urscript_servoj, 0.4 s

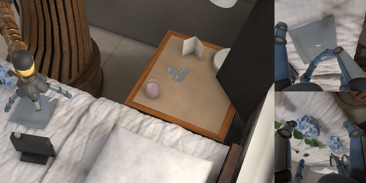R joints 72 38 -123 141 17 -95 -21, 439 -51 275, 38 20 -91, -4 98 20, 195, tips 0 -110 179, 109 0 179, 0 109 179, -109 0 179. L joints -52 35 98 104 -35 -96 -12, 541 383 126, 0 1 -100, -76 -65 -1, 0, tips 0 8 163, 134 0 167, 0 -8 164, -133 0 167. Torso joints 393. Camera 1216 1197 1507, -53 -27 -80, -43 90 -1
servoj([1.2481, 0.6681, -2.1467, 2.4599, 0.2903, -1.6556, -0.3654]) # right
rq_move(0) # right
set_thumb([0.000, -0.110, 0.179]) # right
set_index([0.109, 0.000, 0.179]) # right
set_middle([0.000, 0.109, 0.179]) # right
set_ring([-0.109, 0.000, 0.179]) # right
servoj([-0.9137, 0.6078, 1.7153, 1.8163, -0.6046, -1.6803, -0.2092]) # left
rq_move(255) # left
set_thumb([0.000, 0.008, 0.163]) # left
set_index([0.134, 0.000, 0.167]) # left
set_middle([0.000, -0.008, 0.164]) # left
set_ring([-0.133, 0.000, 0.167]) # left
set_torso([0.393])

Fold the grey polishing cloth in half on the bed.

servoj([-0.8563, 0.6199, 1.6785, 1.7786, -0.6208, -1.6682, -0.1817]) # left
rq_move(247) # left
set_thumb([0.000, 0.016, 0.163]) # left
set_index([0.138, 0.000, 0.164]) # left
set_middle([0.000, -0.015, 0.162]) # left
set_ring([-0.138, 0.000, 0.164]) # left
